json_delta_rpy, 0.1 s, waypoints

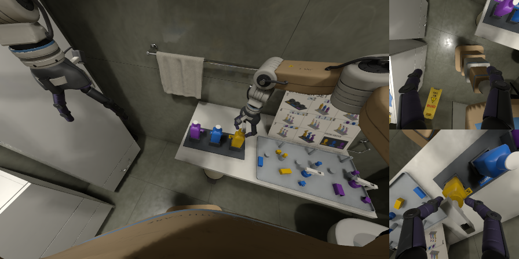R 468 -252 168, -1 0 -100, 84 54 0, 41, tips 0 -29 146, 0 29 146. L 343 257 426, 0 0 -100, 0 -100 0, 126, tips 0 75 146, 0 -74 147. Base. Camera 92 -2 686, 61 -2 -79, -3 -100 0

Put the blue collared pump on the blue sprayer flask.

{"right": {"position": {"x": -0.5, "y": -1.4, "z": 51.8}, "rotation": {"roll": 0.0, "pitch": 0.1, "yaw": 0.1}, "thumb": {"thumb_x": 0.0, "thumb_y": 0.3, "thumb_z": 0.0}, "index": {"index_x": 0.0, "index_y": -0.2, "index_z": 0.0}}, "left": {"position": {"x": -0.4, "y": 0.2, "z": 0.1}, "rotation": {"roll": 0.0, "pitch": -0.1, "yaw": 0.0}}, "base": {"forward": -0.1, "left": 0.2, "turn_left": -0.1}}
